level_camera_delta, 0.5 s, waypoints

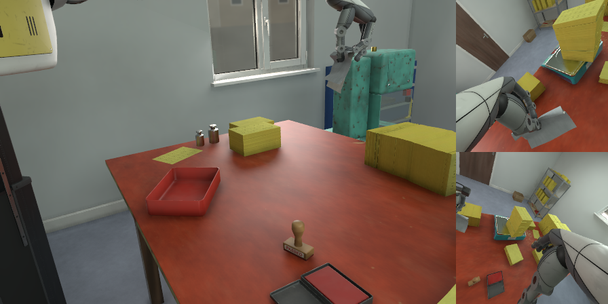R 58 -125 513, 0 100 0, 95 0 -30, 104, tips 9 -10 133, 25 112 135, 7 113 135, -11 113 131. L 284 65 813, -17 99 -2, -98 -17 -13, 0, tips 15 -31 136, 21 -41 118, 5 -41 114, -11 -86 132. Camera 458, -3 33 94, 100 8 0

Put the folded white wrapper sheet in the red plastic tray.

R500499500500500500500 L371574536499569500500t501492499i499502498m500501500r500500500
